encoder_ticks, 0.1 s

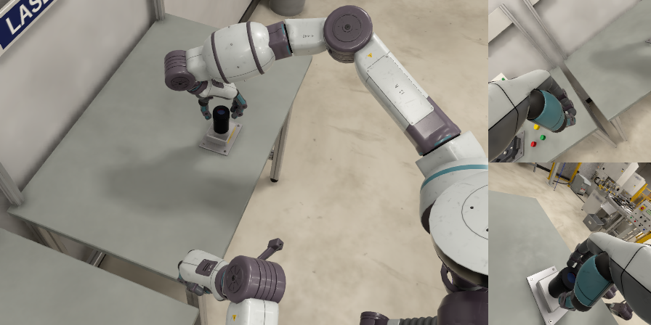R joints -35 139 45 72 112 -107 170, 753 -473 120, -1 -1 -100, -88 -48 1, 60, tips 20 17 153, 30 99 154, 5 97 155. L joints 118 53 -71 132 66 -87 64, 617 111 233, 1 -1 -100, -98 22 -1, 0, tips 21 -51 153, 30 -66 154, 6 -64 154. Torso joints 394. Camera 479 463 1243, 11 -56 -82, -97 -25 4
1644,3635,2555,2866,3317,832,3986,60,20,17,153,30,99,154,5,97,155,3393,2651,1237,3545,2804,1058,2773,0,21,-51,153,30,-66,154,6,-64,154,394

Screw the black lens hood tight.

1656,3629,2550,2898,3278,848,3923,59,21,18,153,29,98,154,5,97,155,3393,2652,1237,3546,2804,1058,2773,0,21,-53,153,30,-64,154,6,-64,154,394
